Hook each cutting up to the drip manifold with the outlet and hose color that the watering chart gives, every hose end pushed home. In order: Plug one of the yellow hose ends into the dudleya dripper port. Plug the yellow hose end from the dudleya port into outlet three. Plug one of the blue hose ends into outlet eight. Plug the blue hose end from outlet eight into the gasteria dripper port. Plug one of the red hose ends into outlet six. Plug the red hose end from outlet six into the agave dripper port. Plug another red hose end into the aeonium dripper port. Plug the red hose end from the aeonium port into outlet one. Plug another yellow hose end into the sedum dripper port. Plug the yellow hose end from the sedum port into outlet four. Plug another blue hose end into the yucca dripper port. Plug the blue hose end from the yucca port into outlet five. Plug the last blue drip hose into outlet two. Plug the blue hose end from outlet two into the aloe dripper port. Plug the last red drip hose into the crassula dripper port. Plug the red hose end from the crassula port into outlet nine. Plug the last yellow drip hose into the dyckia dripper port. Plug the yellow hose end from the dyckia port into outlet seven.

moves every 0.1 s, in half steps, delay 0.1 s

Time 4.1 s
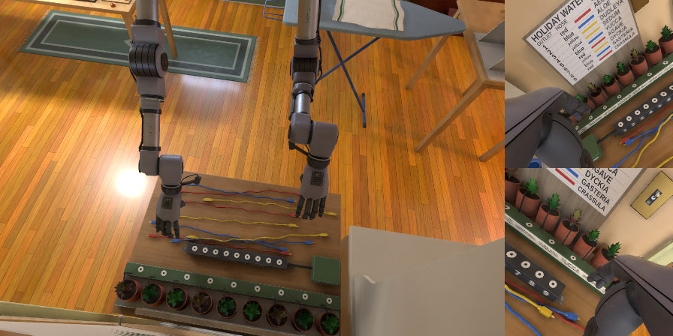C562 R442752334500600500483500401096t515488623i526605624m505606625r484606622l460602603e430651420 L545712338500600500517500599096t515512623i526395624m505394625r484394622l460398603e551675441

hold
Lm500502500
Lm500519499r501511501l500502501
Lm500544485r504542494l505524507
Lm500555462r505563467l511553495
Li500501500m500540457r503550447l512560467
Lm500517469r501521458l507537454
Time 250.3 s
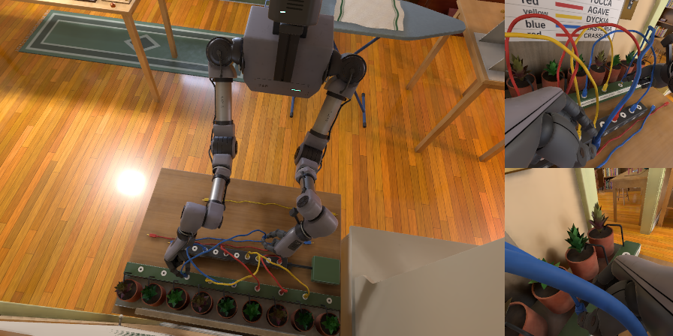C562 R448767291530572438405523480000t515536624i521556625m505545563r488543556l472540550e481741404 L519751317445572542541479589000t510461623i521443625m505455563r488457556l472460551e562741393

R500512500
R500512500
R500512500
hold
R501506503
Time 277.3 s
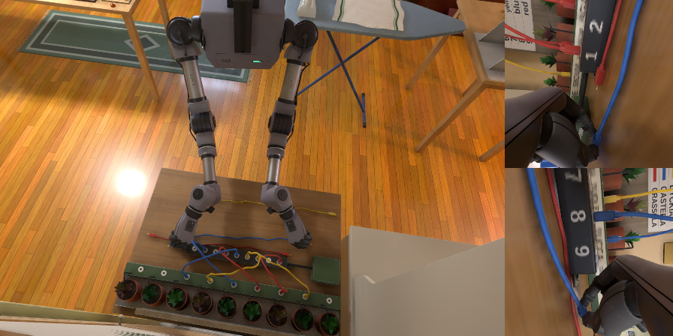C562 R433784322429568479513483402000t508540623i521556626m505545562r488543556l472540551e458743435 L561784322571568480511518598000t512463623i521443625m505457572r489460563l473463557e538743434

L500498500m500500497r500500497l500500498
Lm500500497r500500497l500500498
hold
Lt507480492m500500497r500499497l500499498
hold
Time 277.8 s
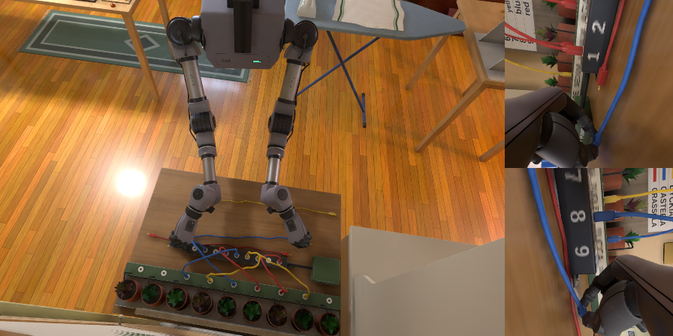C562 R433784322429568479513483402000t508540623i521556626m505545562r488543556l472540551e458743435 L561783322571568480511518598000t512462623i521443625m505457567r489460559l473463554e538743434

Rt512522491 Lm500500497l500499498
Lt507480492m500499498r500499499l500499498
hold
hold
Lt507480492m500499499r500499499l500499499
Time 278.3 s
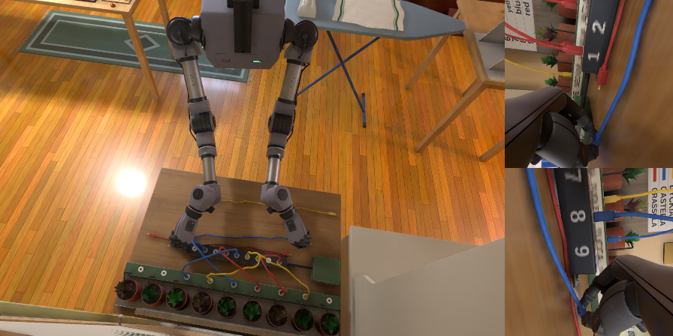C562 R433784322429568479513483402000t509539624i521556626m505545562r488543556l472540551e458743435 L561783321571568480511518598000t513462623i521443625m505456564r488458556l472461551e538743434

hold
hold
hold
R498496499 L500496500
R490482502 L501478503499498502500
R482466504501500498500 L502458505496494507500
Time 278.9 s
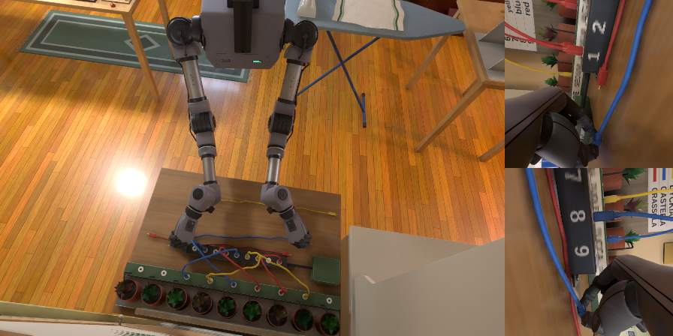C562 R433783322429568479513483402000t510539624i521556626m505545562r488543556l472540551e458744435 L561782322571568480511518598000t513463623i521443625m505455563r488457555l472460551e537744434

R483460511504500488500 L503454511493488517500
R492458520508500480500 L509462518492482525500t508480492i498520490
R500464530512500472500 L511470522489480530500
R508472536515500467500 L512476524488478532500
R519474541516498461500 L513476527486474536500
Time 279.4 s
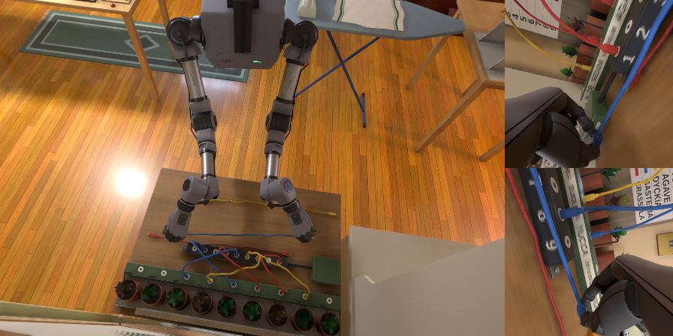C562 R431774327442579483511487401000t511538624i521556626m505545562r488543556l472540551e459746439 L562773326558579483493526596000t515463624i521443625m505455563r488457555l472460551e535746438

R532470546519498454500 L513472532483470541500
R544466554523498447500 L516470538481466549500
R555462560523498442500 L520466544478462556500
R561462561524498440500 L522464550478458560500
R563464562527498440500 L521464551478456560500
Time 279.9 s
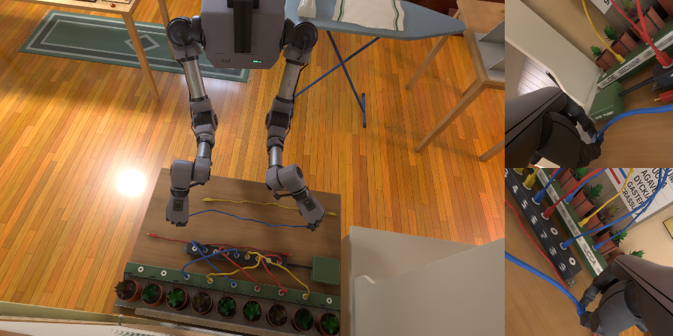C562 R444766341483599498511500401000t511538624i521556626m505545562r488543556l472540551e459747440 L565766336524595479453530583000t516463624i521443625m505455563r488457555l472460551e537750444

R564464560527498440500t508524490 L522464550478458560500
R564466558527498440500 L522468550478458560500
R569468558527498440500 L521466551477458562500
R570472556526498441500 L521466551477458562500
R561478547523498451500 L517472545480462555500
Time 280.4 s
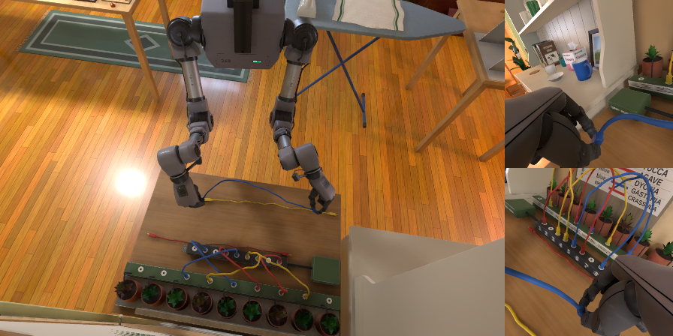C562 R464756358536591520518514403000t510538624i521556626m505545562r488543556l472540551e454749441 L569756349481589459415506552000t516463624i521443625m505455563r488457555l472460551e543756452

R552482538518500460500 L516478540485468546500
R544486527515500467500 L511482531488474536500
R535490523511500474500 L509486522491482527500t504479492
R519496512507500486500 L503492511495490513500
R507498504
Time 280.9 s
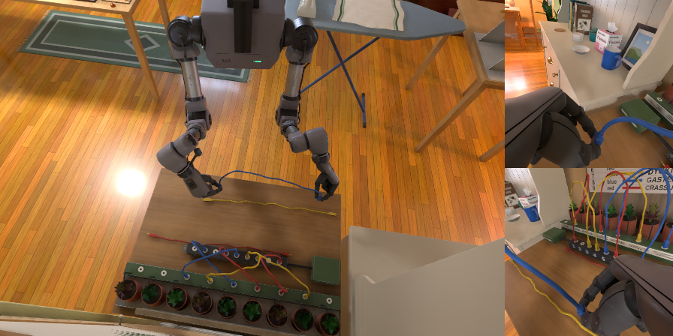C562 R476752367559574531524520405000t510538624i521556626m505545562r488543556l472540551e452752445 L571751356465574442407481531000t516463624i521443625m505455563r488457555l472460551e548758457

hold
hold
hold
hold
hold
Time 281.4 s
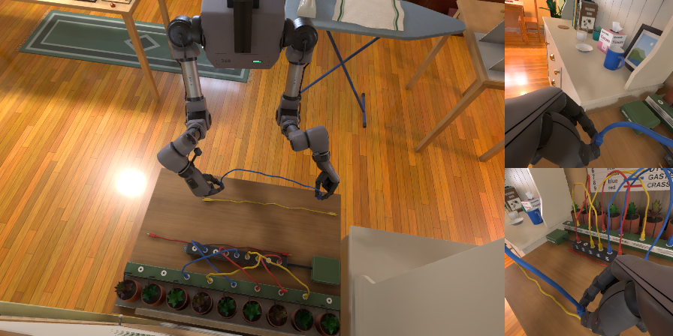C562 R477752367561573532525521405000t510538624i521556626m505545562r488543556l472540551e452752445 L571750356465573441407479530000t514463624i521443625m505455563r488457555l472460551e548758457

hold
B504500501
B515500503
B529500506
B543500509
B552500512
B559500513
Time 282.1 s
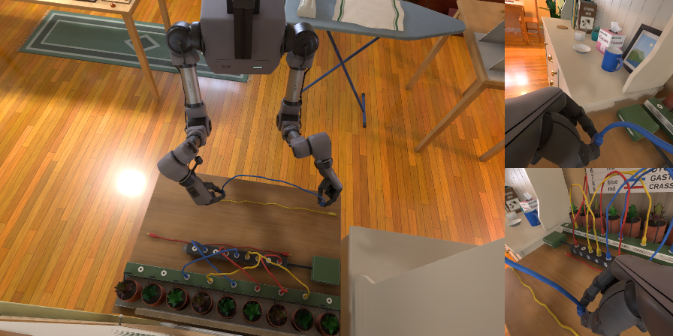C562 R479752356561573533526521406000t510538624i521556626m505545562r488543556l472540551e453752433 L573750347466573440406479528000t514463624i521443625m505455563r488457555l472460551e549758447

L501500498 B561500514
B561500514
B554500512
B544500510
B532500507
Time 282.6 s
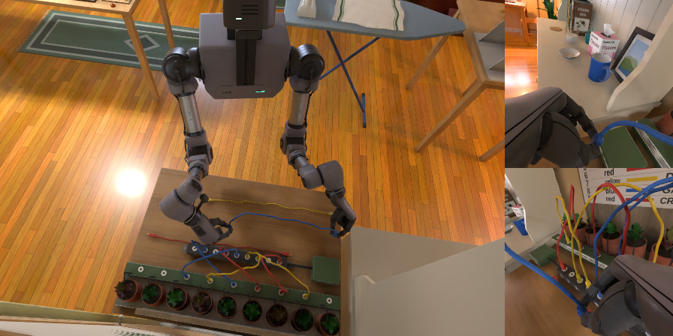C562 R487751321559573536531521407000t510538624i521556626m505545562r488543556l472540551e457752395 L581750316469572439405479524000t514463624i521443625m505455563r488457555l472460551e552758414

Rt507523491 B518500504
hold
hold
hold
hold
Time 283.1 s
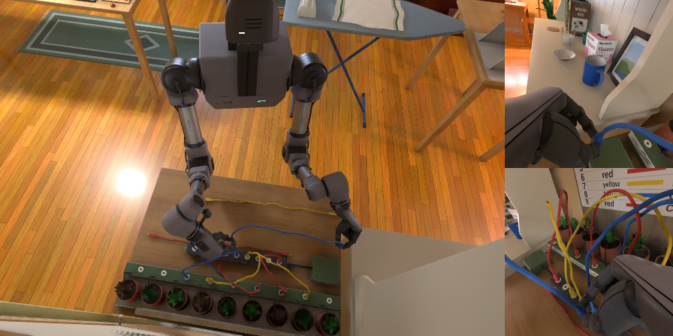C562 R488752315558572537532521408000t508539623i521555626m505545562r488543556l472540551e458752390 L583750312469573439405479522000t514463624i521443625m505455563r488457555l472460551e553758410

hold
Lt507479491
hold
hold
hold
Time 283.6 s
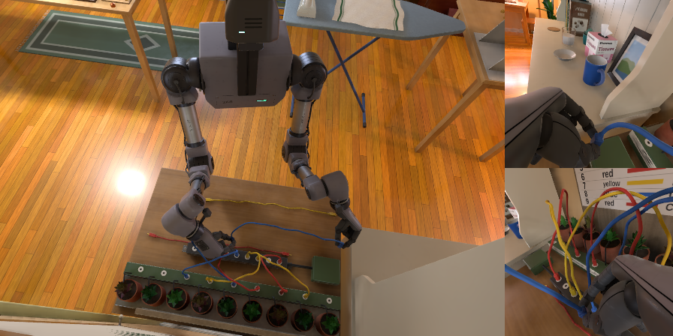C562 R488752315558573537532521408000t508539623i521555626m505545562r488543556l472540551e458752390 L583750311469573438405479522000t515463624i521443625m505455563r488457555l472460551e553758410

hold
hold
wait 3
L496506478
L490512450
L484516422
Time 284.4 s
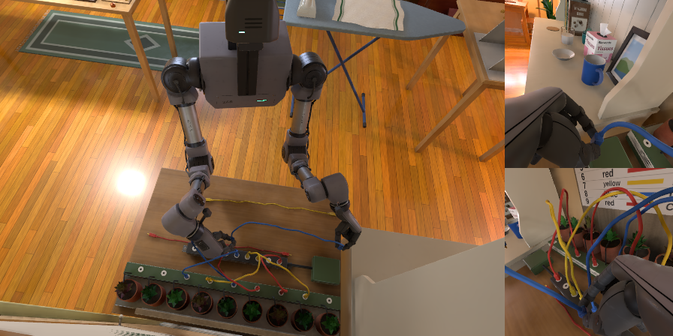C562 R489752315558573537532521408000t508539623i521555626m505545562r488543556l472540551e458752390 L582752306469573439405479523000t515463624i521443625m505455563r488457555l472460551e552757407

L480520404
L477528396
L479534401
L482536417498500499500
L486534436
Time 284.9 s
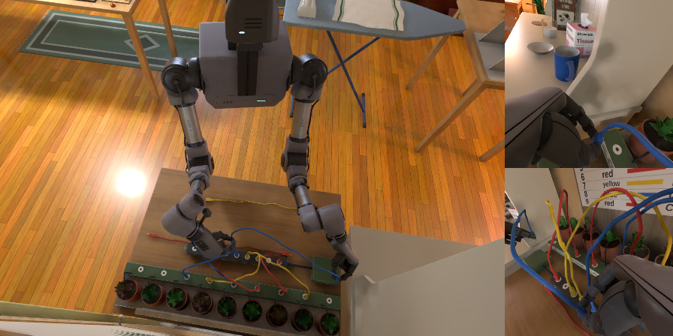C562 R488752315558573536532521408000t508539623i521555626m505545562r488543556l472540551e458752390 L578758283469573439405479523000t515463624i521443625m505455563r488457555l472460551e550750394

L491524461
L495516479
hold
hold
hold
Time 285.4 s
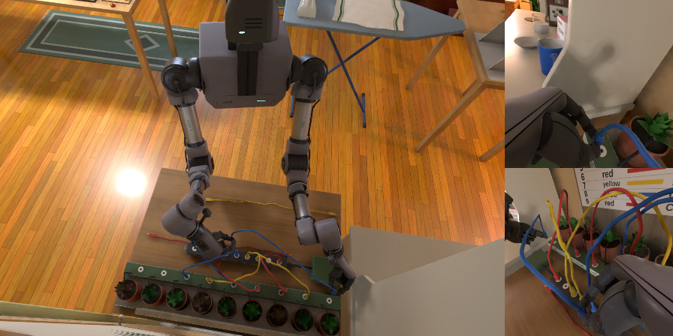C562 R489752315558573537532521408000t508539623i521555626m505545562r488543556l472540551e458752390 L576763276469573438405479523000t515463624i521443625m505455563r488457555l472460551e549746388

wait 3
Lt505479491i499519491
hold
hold
L498508487497500501500
L494514477495500502500
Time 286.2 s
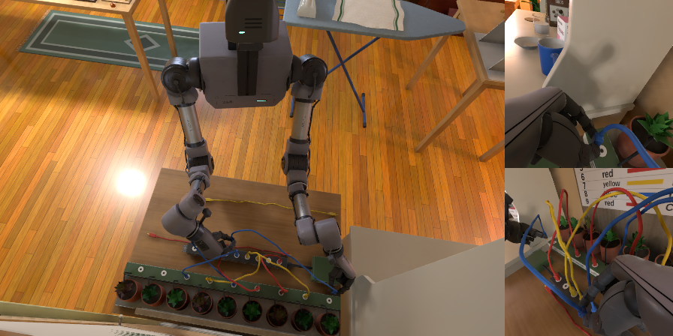C562 R488752315558573537532521408000t508539623i521555626m505545562r488543556l472540551e458752390 L576763275469572438405479523000t515463623i521443625m505455563r488457555l472460551e549746388

L494516477495500502500
L495518484495498502500
L497518492
L497520496
L500516500
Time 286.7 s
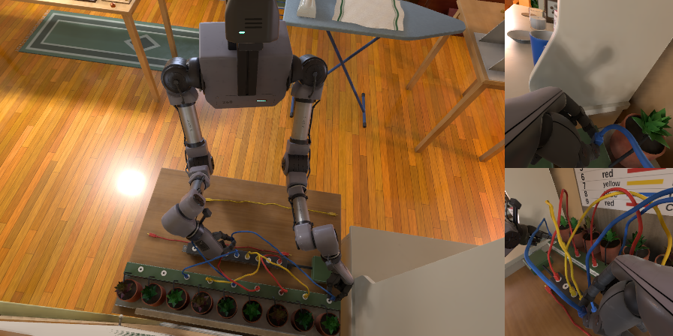C562 R488752315558573537532521408000t508539623i521555626m505545562r488543556l472540551e458752390 L574768271469570435405479523000t515463623i521443625m505455563r488457555l472460551e549745387

L500512500
L500512500
L500512500
hold
hold
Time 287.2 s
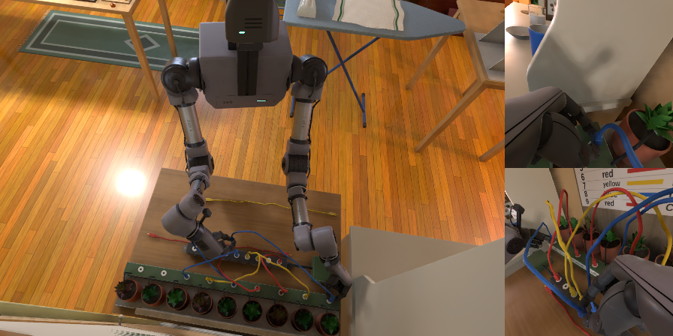C562 R489752315558573537532521408000t508539623i521555626m505545562r488543556l472540551e458752390 L575771270469569435405479523000t515463623i521443625m505455563r488457555l472460551e550745387

hold
hold
hold
hold
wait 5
L499510502
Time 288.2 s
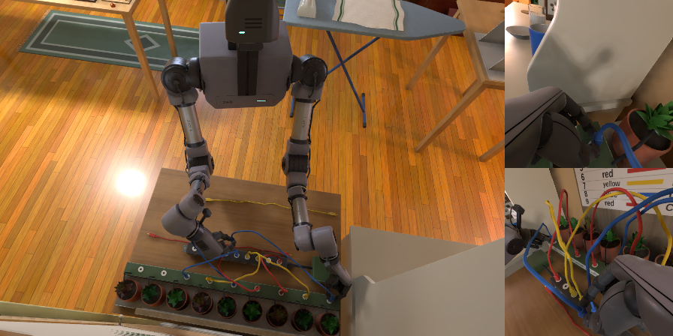C562 R489752315558573537532521408000t508539623i521555626m505545562r488543556l472540551e458752390 L575771271469569435405479523000t515463623i521443625m505455563r488457555l472460551e550745387

L497514501
L496516503
L496516503
L495518504
L495518504
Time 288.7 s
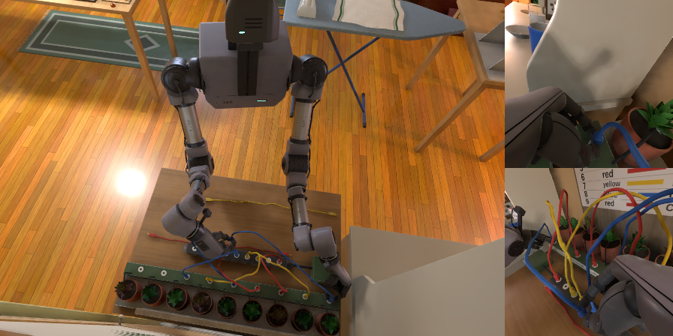C562 R489752315558573537532521408000t507539623i521555626m505545562r488543556l472540551e458752390 L574772270469569434405480523000t516463623i521443625m505455563r488457555l472460551e549745388

Lt504479492
L494518503
L494520503
hold
L495516504
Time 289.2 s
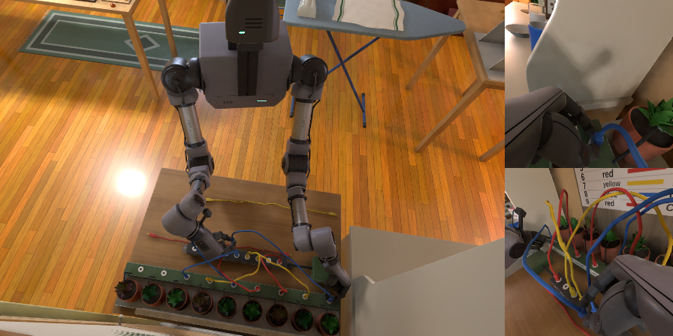C562 R489752315558573537532521408000t507539623i521555626m505545562r488543556l472540551e458752390 L574773270469569434405480523000t516463624i521443625m505455563r488457555l472460551e549746388

L495518504
L495520504
hold
hold
hold
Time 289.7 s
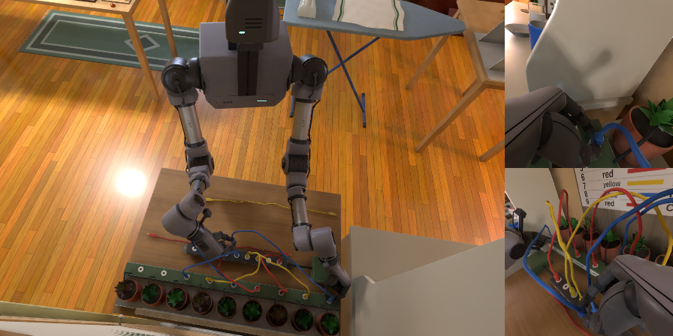C562 R489752315558573537532521408000t507539623i521555626m505545562r488543556l472540551e458752390 L574773270469569434405480523000t516464624i521443625m505455563r488457555l472460551e549746388

hold
hold
hold
hold
Lt503479492
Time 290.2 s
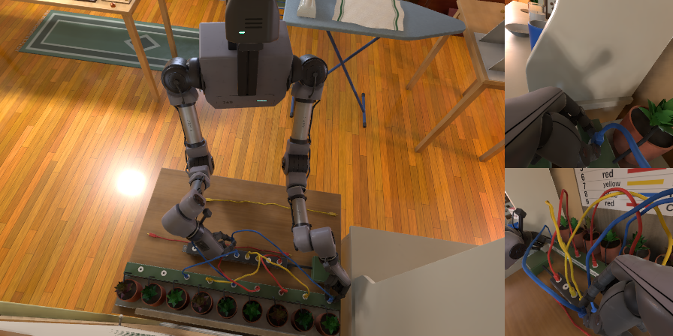C562 R489752315558573537532521408000t507539623i521554625m505545562r488543556l472540551e458752390 L574773270469569434405480523000t516464624i521443624m505455563r488457555l472460551e549746388

hold
hold
hold
hold
hold
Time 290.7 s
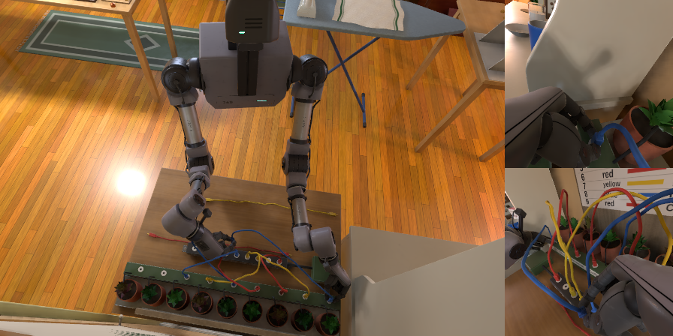C562 R489752315558573537532521408000t507539623i521554625m505545562r488543556l472540551e458752390 L574773270469569434405480523000t516464624i521444624m505455563r488457555l472460551e549746388

hold
hold
hold
hold
L495516504t502481493i499517493
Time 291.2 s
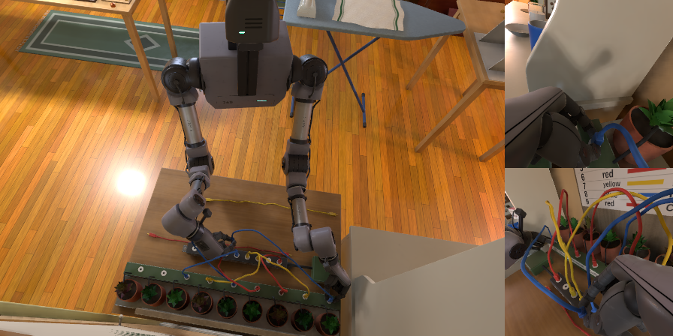C562 R489752315558573537532521408000t507540623i521554625m505545562r488543556l472540551e458752390 L574773270469569434405480523000t516464624i521444624m505455563r488457555l472460551e549746388

L495514504t501491497i500508497
Lt500501500i500500499
L496512507i500499500
L500500522t500501500
L505486539t500501500i500499500
